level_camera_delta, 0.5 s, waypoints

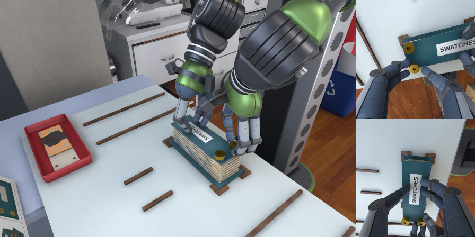R 26 351 450, 0 100 0, 69 0 72, 20, tips 0 -19 145, 12 18 147, -12 18 146. L 108 351 383, 1 100 -1, -30 1 95, 22, tips 0 20 146, 12 -19 147, -12 -19 147. Base. Camera 446, -2 60 80, 100 3 0

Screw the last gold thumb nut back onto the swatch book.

R500502501500500500501t500500501i500500500m500500500 L496500497499384500499t500499500i500501500m500500500 B500500500
